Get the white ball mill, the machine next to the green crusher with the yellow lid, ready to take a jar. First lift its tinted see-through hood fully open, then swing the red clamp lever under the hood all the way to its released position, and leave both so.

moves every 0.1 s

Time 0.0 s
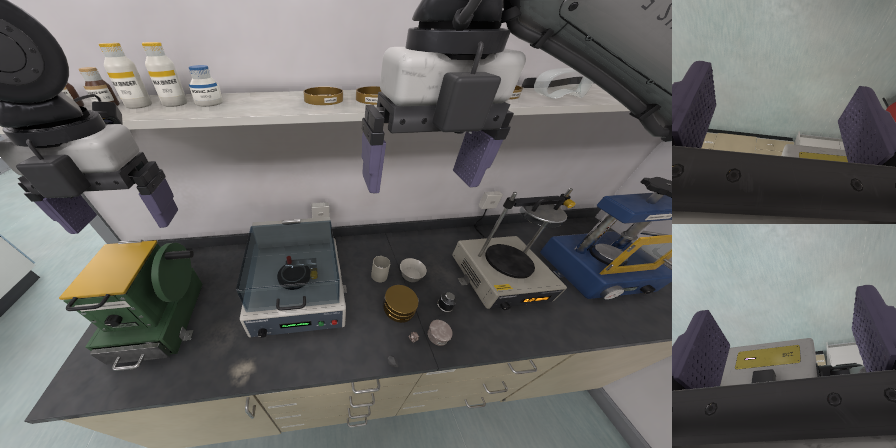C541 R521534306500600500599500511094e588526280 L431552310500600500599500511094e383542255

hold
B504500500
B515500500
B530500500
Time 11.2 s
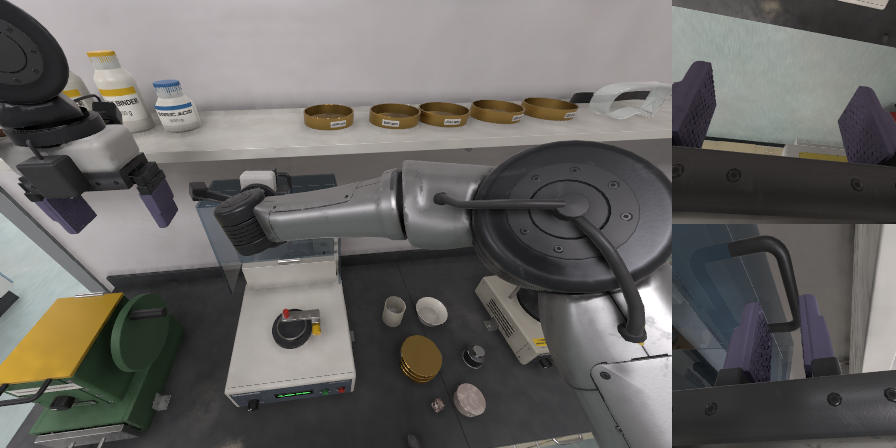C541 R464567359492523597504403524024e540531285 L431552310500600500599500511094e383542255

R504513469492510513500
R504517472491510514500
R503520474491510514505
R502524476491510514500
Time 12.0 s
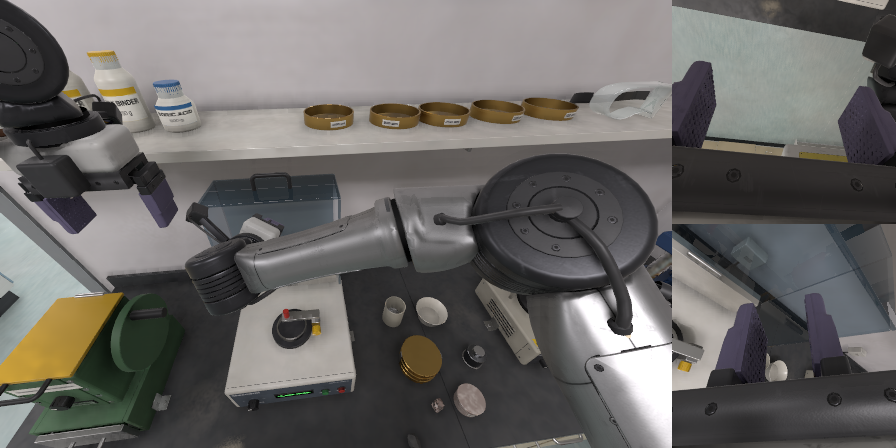C541 R467584338505545589548421537032e541536288 L431552310500600500599500511094e383542255

R501533485491510514504
R500535486491510513500
R500536488492510513504
R500537490492510513500e501529510
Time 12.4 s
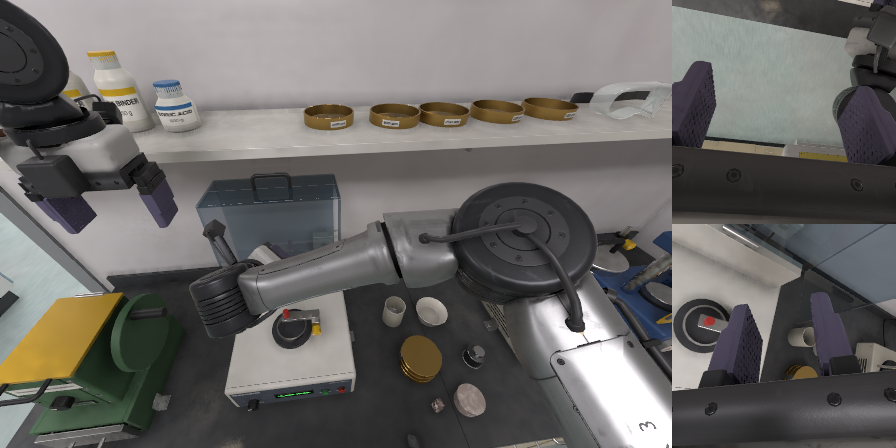C541 R467598332507556582568437537040e541545291 L431552310500600500599500511094e383542255

R500537491492509514503
R500538493492509514500
R499538495492510514500
R499539498492510514500
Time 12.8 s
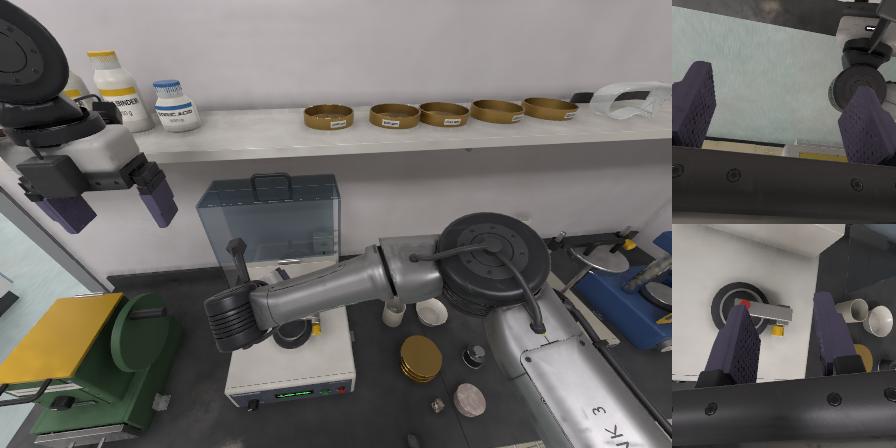C541 R467614329506567574584456533043e542558295 L431552310500600500599500511094e383542255

R499538500492510513500
R499538501492509513500
R498537502492509514504
R498536505492509514500
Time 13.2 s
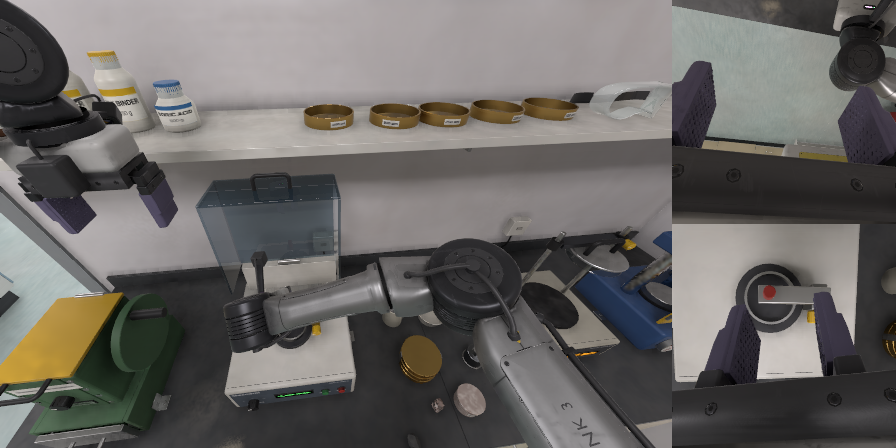C541 R466630329502575566594477524043e543570297 L431552310500600500599500511094e383542255

R498534506492509513500
R498530508492509512500
R499526508494508511504
R499520508496505508497
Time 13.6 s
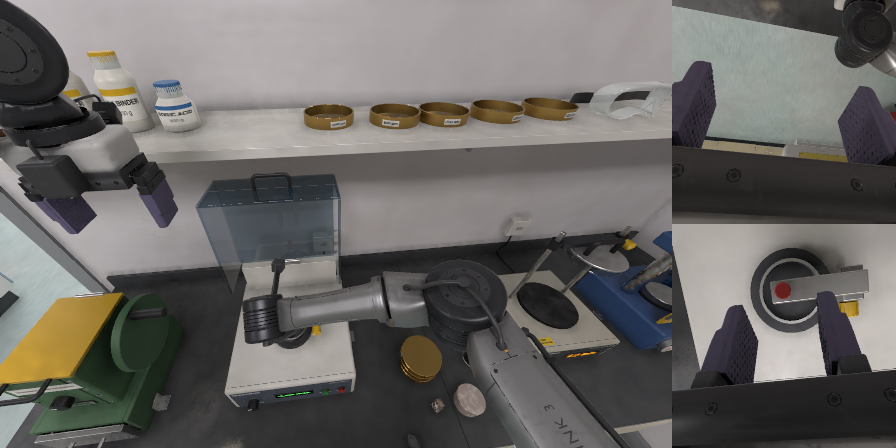C541 R465642332496582557599496513047e545581297 L431552310500600500599500511094e383542255

R499515506498502504500
R499508504499501502500
hold
hold
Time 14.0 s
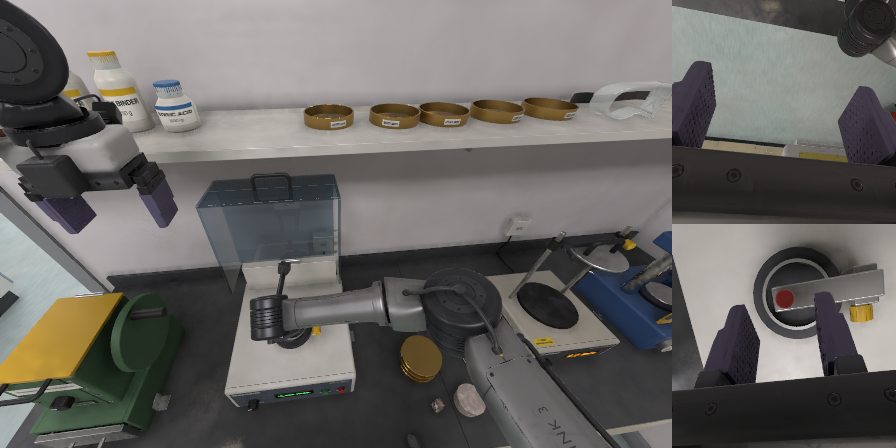C541 R465647334494583556599500511044e545585297 L431552310500600500599500511094e383542255

hold
hold
hold
R499509506500500500493
R498518512
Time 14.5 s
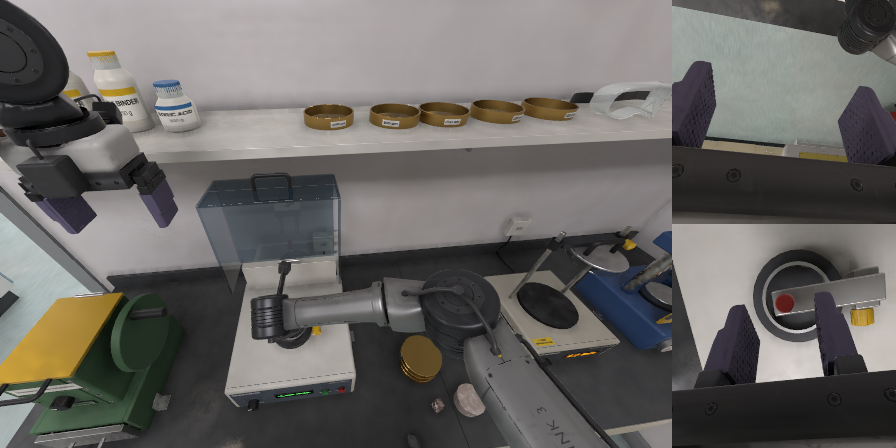C541 R465649335494583556599500511044e545585297 L431552310500600500599500511094e383542255

R498523514
R499520513500500500493
R499515510500500500493
R499510507500500500493
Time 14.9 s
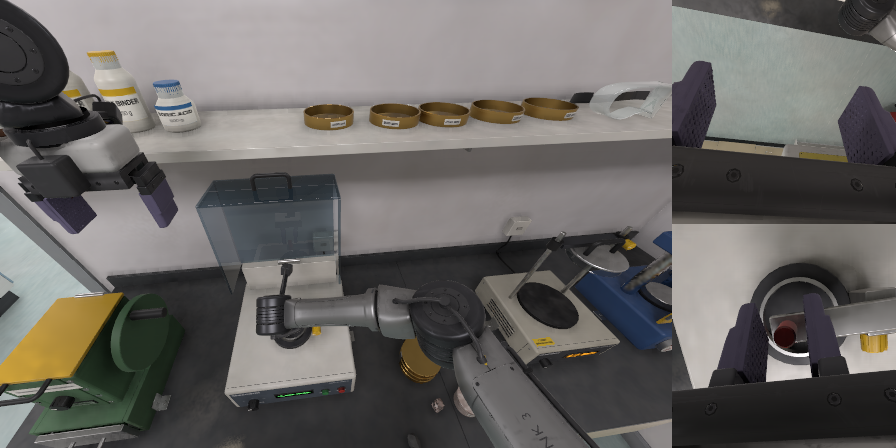C541 R464657340494583555599500511027e542591296 L431552310500600500599500511094e383542255

R500505504
hold
hold
R500500500500500500493
